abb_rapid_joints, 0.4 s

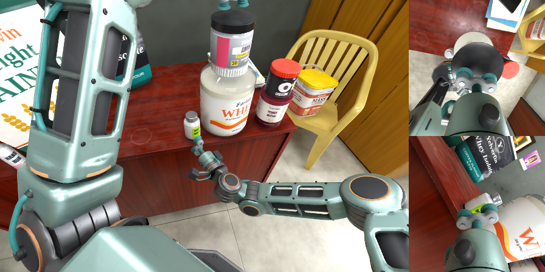R joints 81 -9 53 96 -44 39 0, 429 282 56, 44 90 -3, 24 -9 97, 40. L joints 144 7 -7 47 -56 -90 -90, 626 288 422, 11 0 -99, 69 -72 8, 40. Torso joints 537. Camera 115 43 574, 54 35 -77, 55 -84 0
T_ROB_R: MoveAbsJ [80.6,-8.9,52.6,95.7,-43.5,39.2,-0.3], vmax, fine, tool0;
T_ROB_R: g_MoveTo 40.0;
T_ROB_L: MoveAbsJ [144.0,7.4,-7.3,46.7,-55.8,-90.4,-90.4], vmax, fine, tool0;
T_ROB_L: g_MoveTo 40.0;
Set_torso [537.2];

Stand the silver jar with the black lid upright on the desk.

T_ROB_R: MoveAbsJ [77.1,-8.9,57.6,94.9,-37.6,34.7,14.6], vmax, fine, tool0;
T_ROB_L: MoveAbsJ [139.5,8.8,-1.6,43.3,-49.6,-97.8,-92.6], vmax, fine, tool0;
T_ROB_L: g_MoveTo 0.0;
